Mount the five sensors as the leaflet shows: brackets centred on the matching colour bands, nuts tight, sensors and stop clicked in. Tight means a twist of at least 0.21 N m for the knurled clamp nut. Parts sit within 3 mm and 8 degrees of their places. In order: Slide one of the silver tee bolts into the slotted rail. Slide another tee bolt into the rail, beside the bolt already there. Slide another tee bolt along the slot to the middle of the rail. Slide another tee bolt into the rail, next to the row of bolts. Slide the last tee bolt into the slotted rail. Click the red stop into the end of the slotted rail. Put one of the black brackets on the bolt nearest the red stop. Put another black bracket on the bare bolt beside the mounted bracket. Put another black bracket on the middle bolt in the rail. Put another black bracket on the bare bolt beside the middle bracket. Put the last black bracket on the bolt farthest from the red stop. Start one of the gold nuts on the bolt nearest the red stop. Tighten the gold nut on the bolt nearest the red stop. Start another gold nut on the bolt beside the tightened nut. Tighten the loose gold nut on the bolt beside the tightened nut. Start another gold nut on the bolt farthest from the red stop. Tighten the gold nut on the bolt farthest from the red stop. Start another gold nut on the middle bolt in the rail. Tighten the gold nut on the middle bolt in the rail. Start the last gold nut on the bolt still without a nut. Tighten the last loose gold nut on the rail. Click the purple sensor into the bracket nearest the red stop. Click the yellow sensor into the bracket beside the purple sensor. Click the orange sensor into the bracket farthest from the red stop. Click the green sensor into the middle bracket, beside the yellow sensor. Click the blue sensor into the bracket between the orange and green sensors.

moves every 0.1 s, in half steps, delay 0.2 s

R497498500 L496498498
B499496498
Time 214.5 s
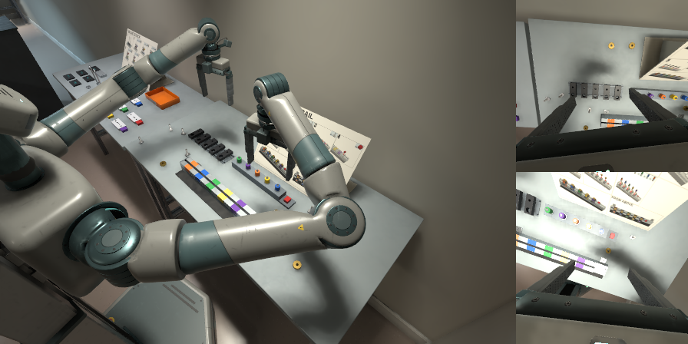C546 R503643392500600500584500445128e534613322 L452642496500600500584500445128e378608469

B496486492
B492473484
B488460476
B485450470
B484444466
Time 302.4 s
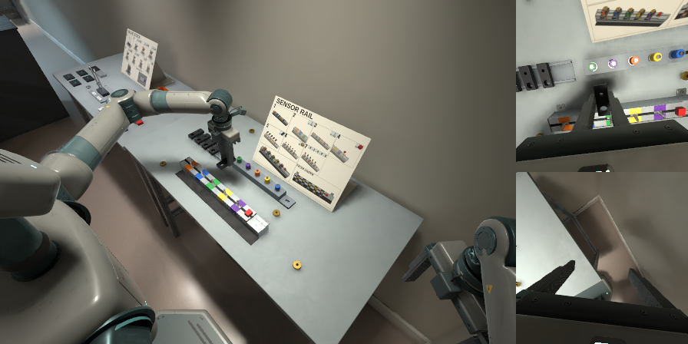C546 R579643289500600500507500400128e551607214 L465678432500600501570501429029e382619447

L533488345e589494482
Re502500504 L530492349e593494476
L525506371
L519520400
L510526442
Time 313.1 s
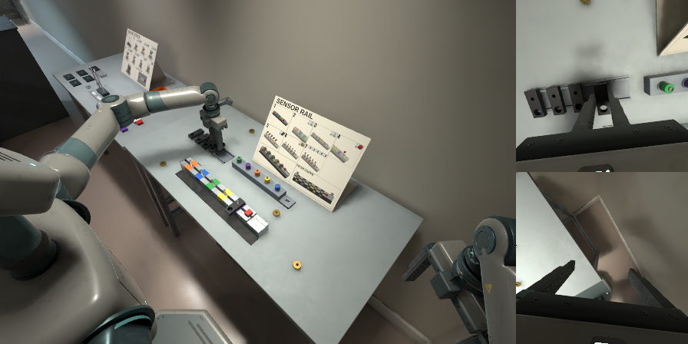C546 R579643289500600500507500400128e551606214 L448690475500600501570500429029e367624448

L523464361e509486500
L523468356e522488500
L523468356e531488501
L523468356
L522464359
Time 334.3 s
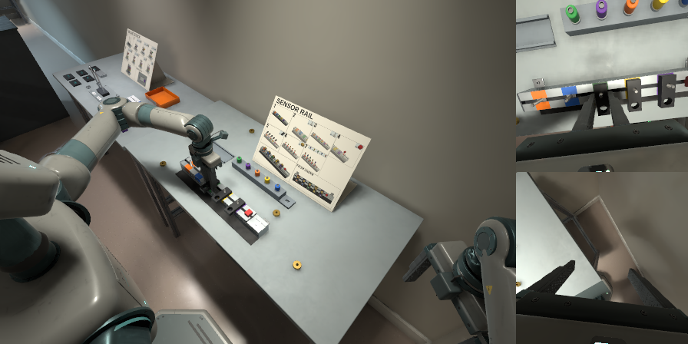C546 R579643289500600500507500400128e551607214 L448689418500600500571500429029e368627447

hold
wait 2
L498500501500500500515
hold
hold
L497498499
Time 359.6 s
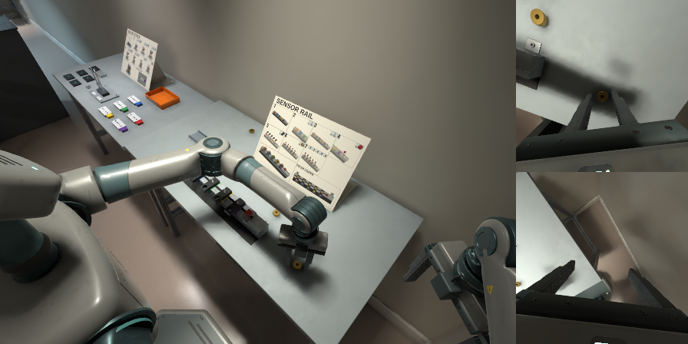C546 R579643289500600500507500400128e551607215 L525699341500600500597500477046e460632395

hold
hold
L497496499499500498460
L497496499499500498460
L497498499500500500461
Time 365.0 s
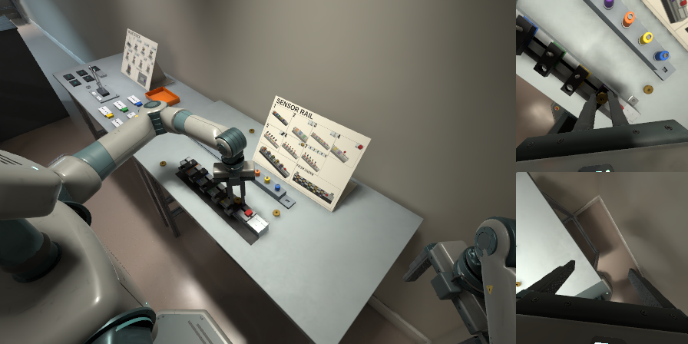C546 R579643289500600500507500400128e551607214 L476684393500600500599500486027e405627441

L496500500501638502500
L496500500501638502500
L496500500501638502500
L496500500500638500500e504496498
L496498500500638500500
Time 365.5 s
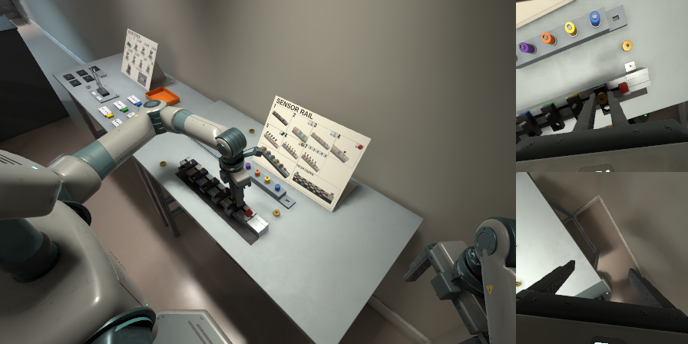C546 R579643289500600500507500400128e551607214 L476685393500600500535500406027e406626441

L496498500500638500500
L496500502500638500500
L498500501500638500500
L498500501500638500500e504496498
L498500501502638499500
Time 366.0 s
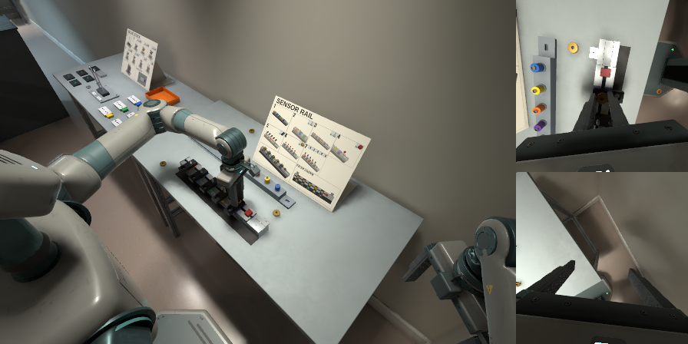C546 R579643289500600500507500400128e551607214 L476685393500600500434500425027e405625441

L498500501502638499500
L498500501501638497500
L498498501500638500500
L498498501500638500500
L498498501500638500500
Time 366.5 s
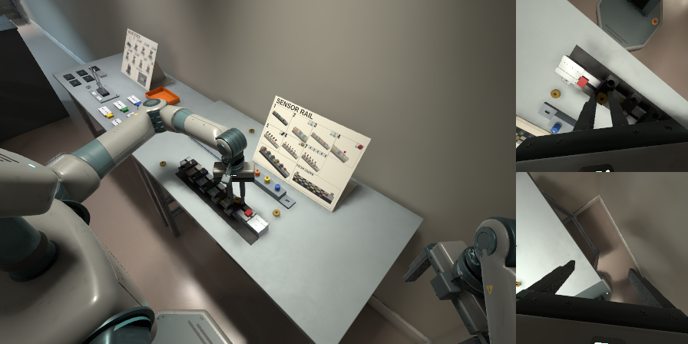C546 R579643289500600500507500400128e551606214 L476685393500600500403500522027e406625441

L498498501499638498500
L498500501499638498500e500496500
L498500501499638498500
L498500501500638500500
L500500500500630500500
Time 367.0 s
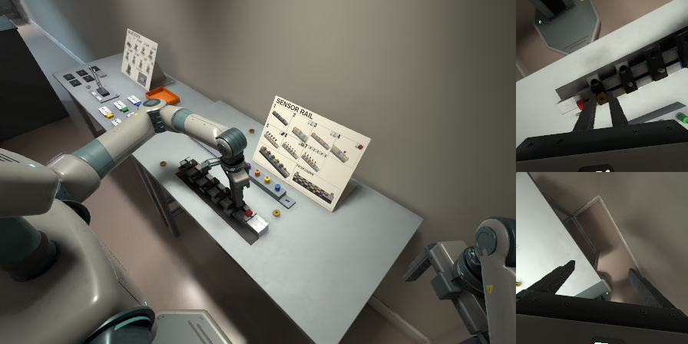C546 R579643289500600500507500400128e551606214 L476685393500600500474500596027e405624441

L500500500500592500500
L500500500501542497514
L499500498501472497508
L497500499501416497500e500502500
L497498499499380498500
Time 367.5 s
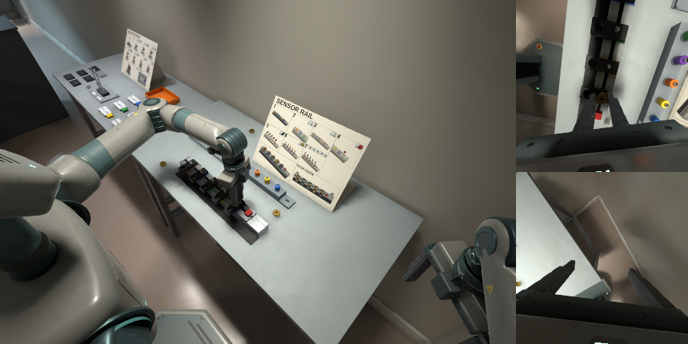C546 R579643289500600500507500400128e551606214 L476685394500600500542500591041e406624441

L497496499499370498500
L497496499500368500500e504498498
L497498499500366500500
L498498501500366500500
L497500499500366500500
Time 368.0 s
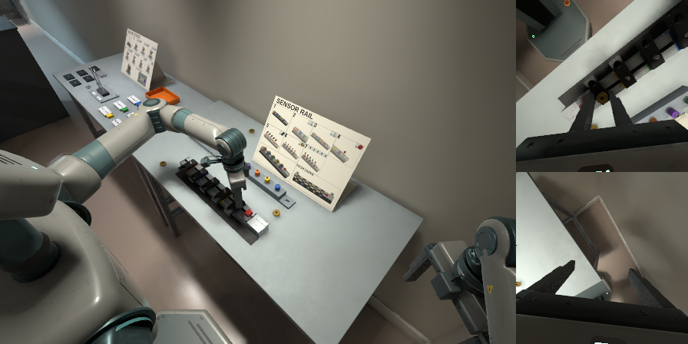C546 R579643289500600500507500400128e551606214 L476685393500600500454500589035e406624441

L498498501500368500500e501502502
L497498499500368500500
L497498499500368500500
L497496499500366500500
L497498499500366500500
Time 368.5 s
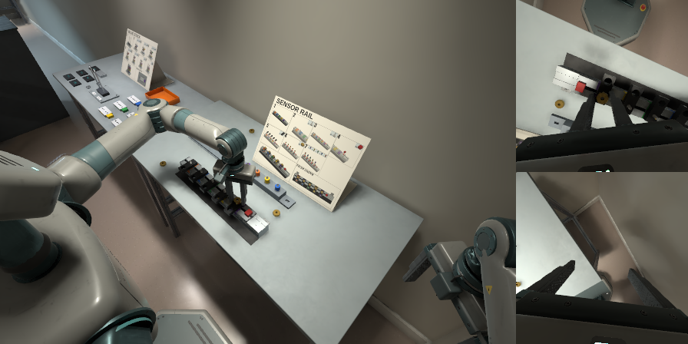C546 R579643289500600500507500400128e551608215 L476685393500600500400500505035e406625441

L497498499500366500500
L498498501500368500500
L498498501500368500500e500498500
L498498501500368500500
L496498500500366500500
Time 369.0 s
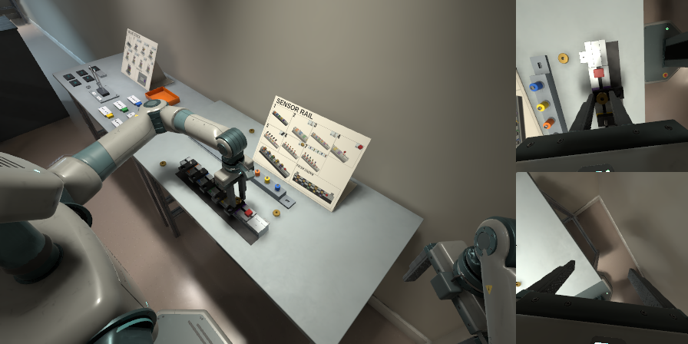C546 R579643289500600500507500400128e551608215 L476684393500600500445500416035e406625441

L496500500500366500500
L497498499500366500500
L497498499500368500500
L497498499500368500500e504500498
L497498499500368500500
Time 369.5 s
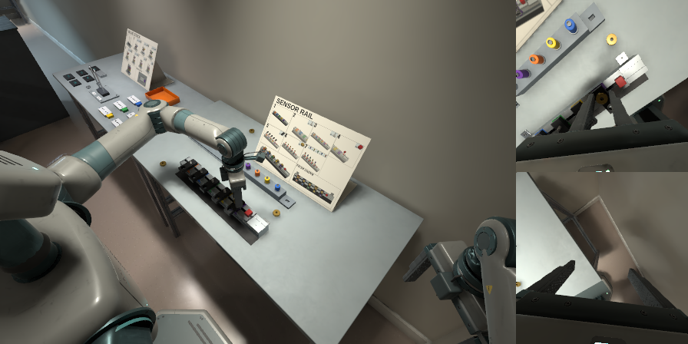C546 R579643289500600500507500400128e551607215 L476684393500600500545500411035e406626441

L497496499499366498500
L497498499499370498500
L497498499500404500500
L497498499500450500500
hold
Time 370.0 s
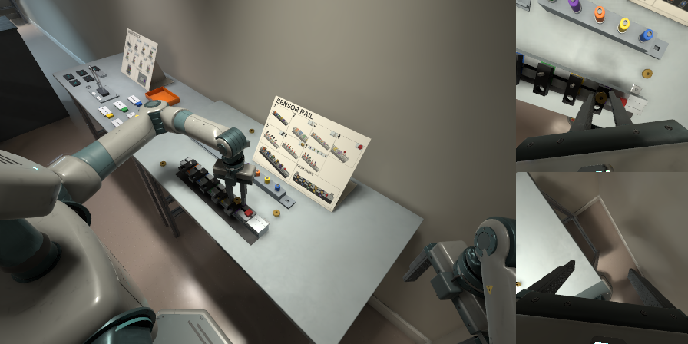C546 R579643289500600500507500400128e551607215 L476684393500600500600500491035e406626441

hold
hold
L498500501500546500483
L498500501500592500500e502496499
L498500501500624500500
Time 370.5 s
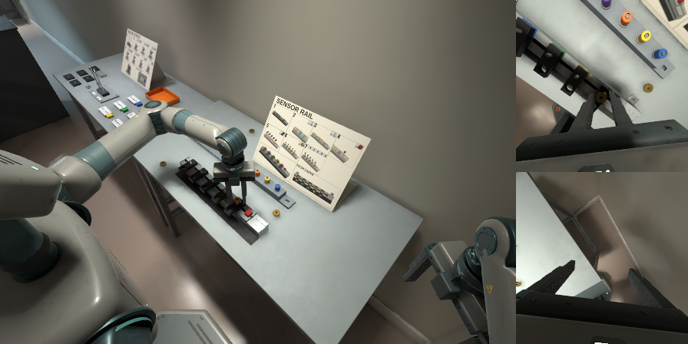C546 R579643289500600500507500400128e551607215 L476684393500600500600500503033e406626441

L498500501500630500500
L498500501500632500500
L498500501500632500500
L498500501502632499500
L500500500501632497500e504496498
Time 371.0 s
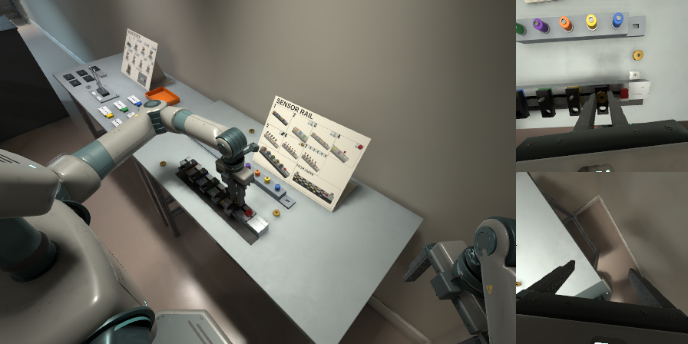C546 R579643289500600500507500400128e551606214 L476684393500600500561500421026e406626441

L500500500502634499500
L500498500500634500500
L500500500500632500500
L500500500501632497500
L500500500501632497500
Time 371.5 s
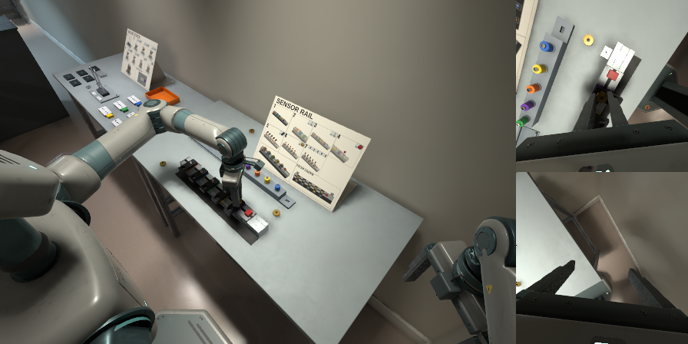C546 R579643289500600500507500400128e551607214 L476684393499600500463499407026e406625441

L500500500501634497500e502496499
L500500500501634497500
L500500500501632497500
L500500500499632498500
L500500500499632498500
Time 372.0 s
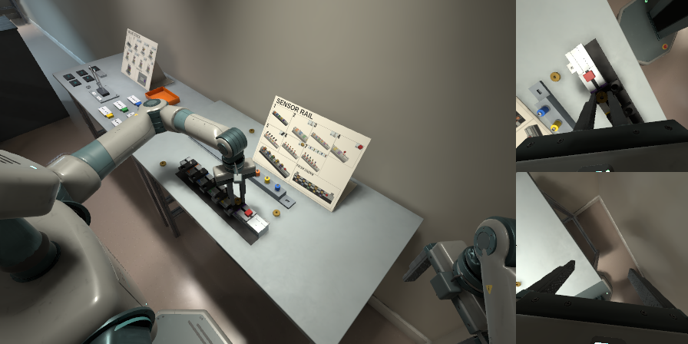C546 R579643289500600500507500400128e551607214 L476684393500600500401500485026e406625441

L499500498499632498500
L499500498501632497500e502496499
L497500499501634497500
L497500499499634498500
L497500499500632500500
